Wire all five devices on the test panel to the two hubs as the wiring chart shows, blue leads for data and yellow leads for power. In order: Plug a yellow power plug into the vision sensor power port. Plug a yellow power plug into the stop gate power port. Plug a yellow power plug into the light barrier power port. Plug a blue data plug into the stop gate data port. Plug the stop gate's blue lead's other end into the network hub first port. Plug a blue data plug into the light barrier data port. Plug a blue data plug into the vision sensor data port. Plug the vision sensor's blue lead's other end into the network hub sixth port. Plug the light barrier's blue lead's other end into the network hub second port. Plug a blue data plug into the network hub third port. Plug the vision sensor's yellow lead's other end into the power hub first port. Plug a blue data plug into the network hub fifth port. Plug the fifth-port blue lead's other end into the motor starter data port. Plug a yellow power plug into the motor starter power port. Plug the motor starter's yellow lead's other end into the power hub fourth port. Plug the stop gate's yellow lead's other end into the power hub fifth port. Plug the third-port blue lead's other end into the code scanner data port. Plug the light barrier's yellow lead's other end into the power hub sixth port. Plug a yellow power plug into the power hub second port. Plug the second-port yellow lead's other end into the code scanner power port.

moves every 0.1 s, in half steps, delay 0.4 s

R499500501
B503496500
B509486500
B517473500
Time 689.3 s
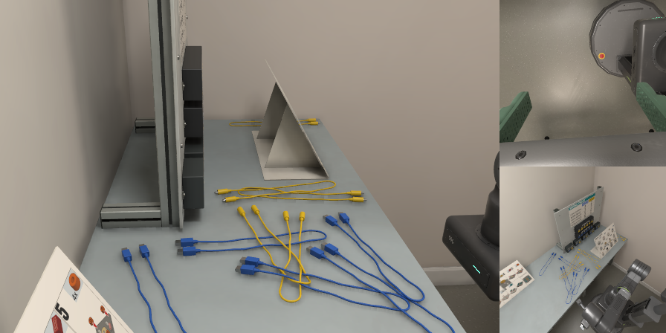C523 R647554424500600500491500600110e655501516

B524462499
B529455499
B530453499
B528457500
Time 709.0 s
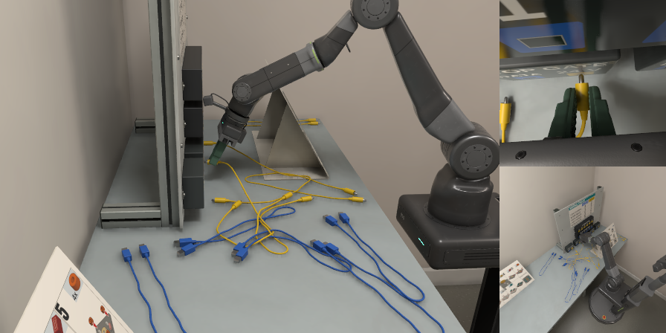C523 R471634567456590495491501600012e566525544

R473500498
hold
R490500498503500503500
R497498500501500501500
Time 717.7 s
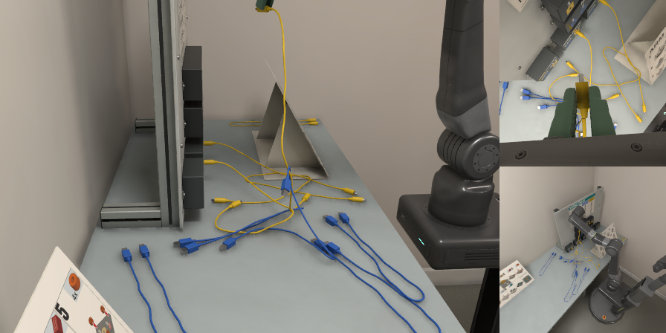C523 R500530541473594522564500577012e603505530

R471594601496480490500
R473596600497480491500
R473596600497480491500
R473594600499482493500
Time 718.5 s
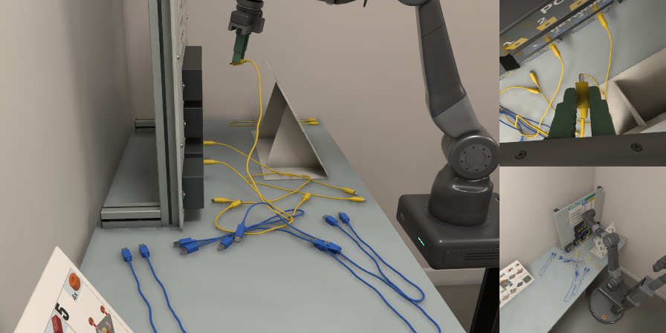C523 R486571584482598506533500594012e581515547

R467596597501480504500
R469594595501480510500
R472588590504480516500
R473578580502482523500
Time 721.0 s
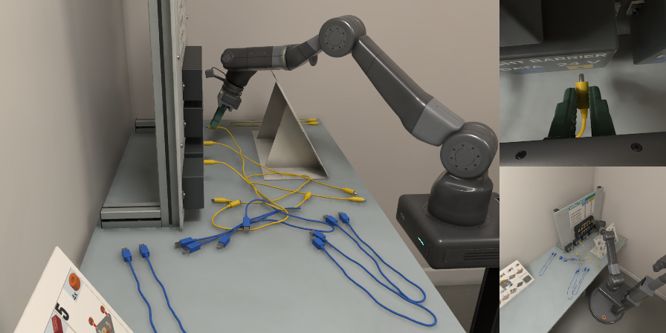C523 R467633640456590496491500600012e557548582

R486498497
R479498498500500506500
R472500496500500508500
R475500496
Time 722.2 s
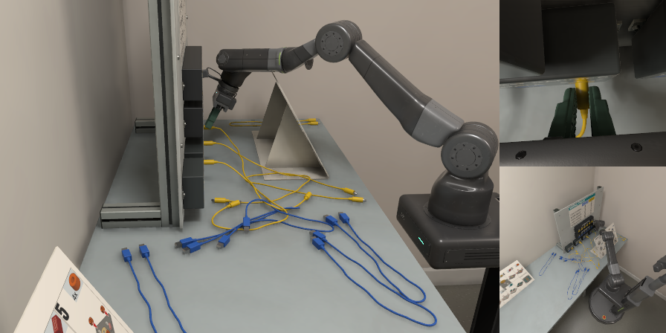C523 R463633639456590496491500600012e555551582

R500498497
R501498499500500500514
hold
hold
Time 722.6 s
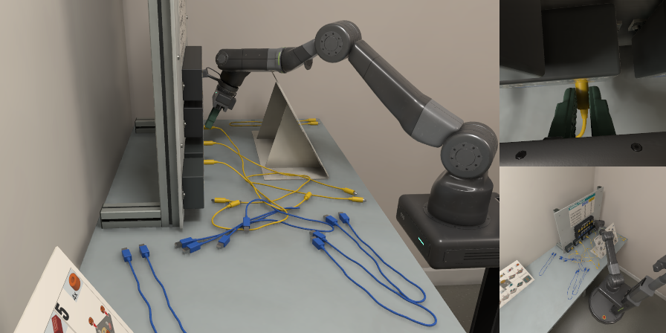C523 R463633639456590496491500600012e555552582

hold
hold
hold
R503494497
R511474498
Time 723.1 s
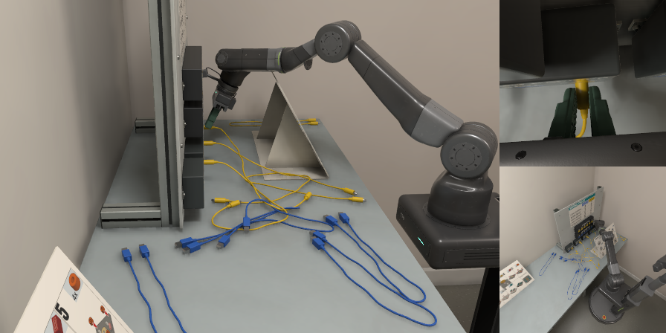C523 R462633639457590496491501600027e555552583

R520454495501496499500
R526450481502488496500
R528462460500478492500
R528474433502466487500
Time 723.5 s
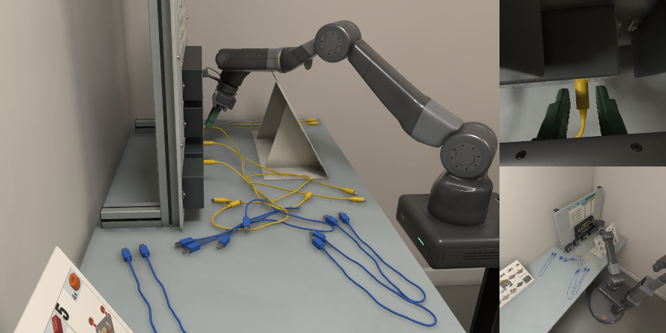C523 R463631639457590496491501600026e556550582

R528484413505456485500
R530492401505452485500
R529494396505452487500
R529496393504456493500
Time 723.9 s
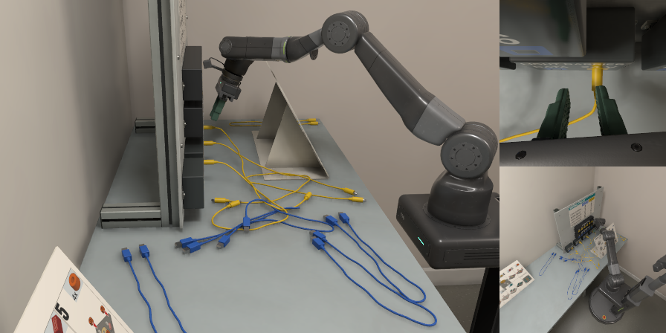C523 R468623634461592492479500598026e559545580

R529498391503458494500
R529500388500458497500
R528502386499460501500
R526500385497462503500
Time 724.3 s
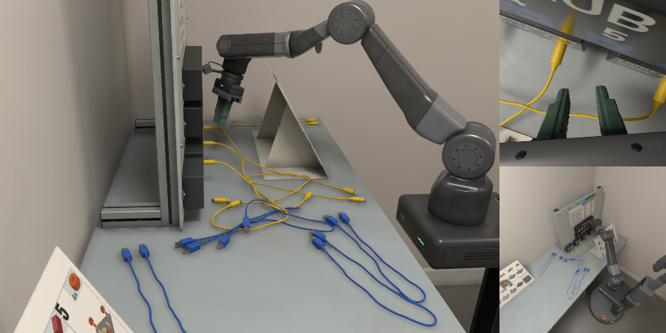C523 R474622609476596483444500583026e561535568

R525500383496462501500
R522502383494462503500
R524504382494462503500
R525504383494462503500
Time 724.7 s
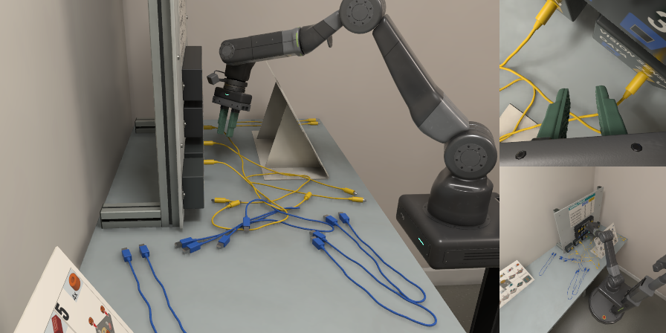C523 R480623585482596477422500562026e565528557

R524504382494462503500
R522504383493462501500
R522506383493462501500
R522508383490462501500
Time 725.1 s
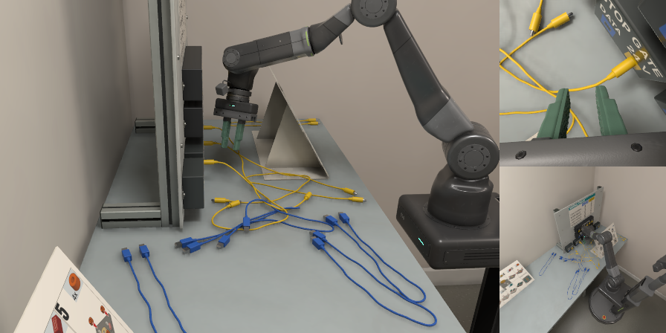C523 R485624560488594469407500537026e568523547

R524508385490464501500
R522514389492466500500
R520520396494468500500
R517536418494474500500
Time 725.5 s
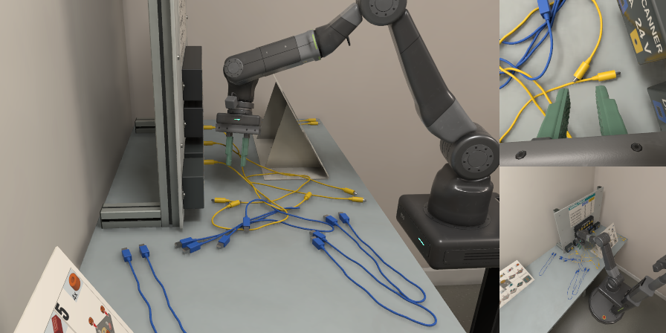C523 R489625534496592462400500510026e569522538

R512550445494484500500
R505554470497494500500
R505550485
R504530496
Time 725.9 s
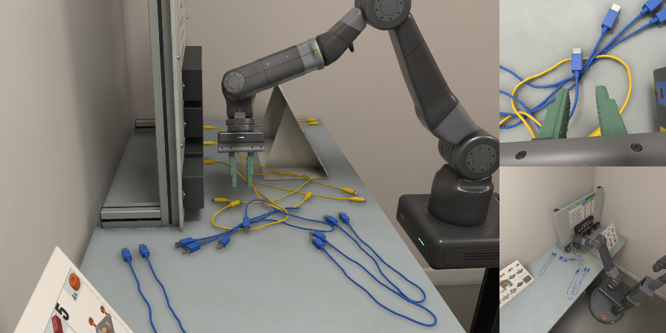C523 R493629514505591458401500488026e567523531

R503510500
hold
hold
hold
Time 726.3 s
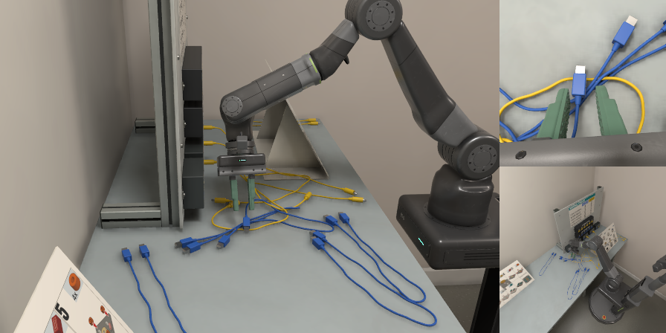C523 R494641508508590457401500483026e562528527

hold
R501500501
hold
R501498501
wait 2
R501500499507502502500
R504502496514506503500
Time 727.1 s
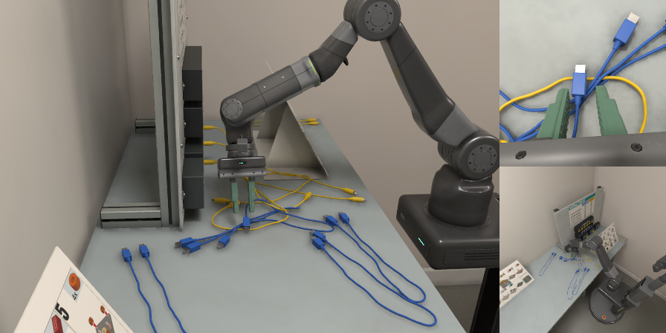C523 R494641509507590457401500483026e562528527

R504504493517508503500
R506504495517508501500
R504506496517508501500
R504506496516506502500
R506506495513506502500
